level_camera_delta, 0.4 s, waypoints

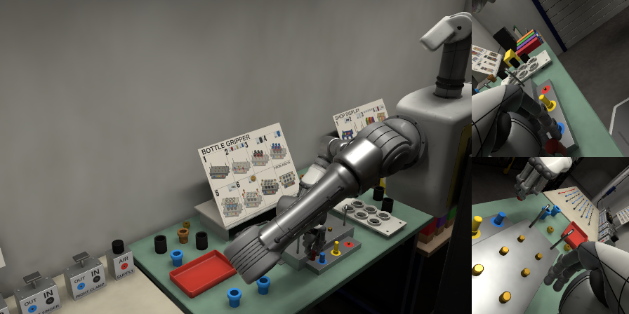R 275 895 1496, -10 99 6, -68 -2 -73, 55, tips 13 15 134, 26 86 135, 7 87 136, -11 43 71. L 245 909 1210, 0 100 0, -70 0 -71, 14, tips 16 -33 134, 26 -64 135, 6 -64 135, -11 -44 64. Base. Camera 1016, 0 42 91, 100 1 0

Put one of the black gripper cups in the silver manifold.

R507523586505488504501t500500500i500500500m500499500r500500499 L581491555501499500486t500493498i499503499m500504498r500499497 B500500500
